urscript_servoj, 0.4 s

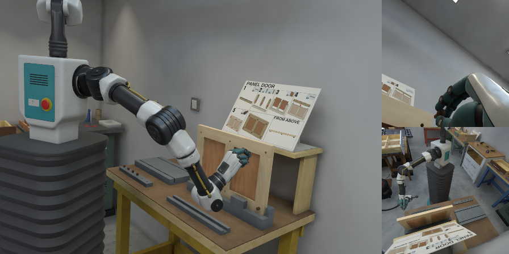R joints -57 67 65 -76 -100 -162, 200 -697 292, 83 -55 9, -18 -11 98, 2, tips 15 37 124, 25 56 126, 6 53 125, -10 43 56, -22 42 51. Torso joints 460. Base. Camera -957 -892 607, 92 34 -19, 36 -93 8
servoj([-0.9913, 1.1654, 1.1262, -1.3309, -1.7387, -2.8277])
rq_move(250)
set_thumb([0.015, 0.037, 0.124])
set_index([0.025, 0.056, 0.126])
set_middle([0.006, 0.053, 0.125])
set_ring([-0.010, 0.043, 0.056])
set_little([-0.022, 0.042, 0.051])
set_torso([0.460])
set_base([0.000, 0.000, 0.0000])

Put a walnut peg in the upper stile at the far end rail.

servoj([-0.8435, 1.1987, 0.8844, -1.5318, -1.5732, -2.8006])
rq_move(255)
set_thumb([0.017, 0.050, 0.120])
set_index([0.021, 0.043, 0.121])
set_middle([0.006, 0.051, 0.124])
set_ring([-0.010, 0.043, 0.055])
set_little([-0.021, 0.042, 0.051])
set_base([0.000, 0.000, -0.0001])
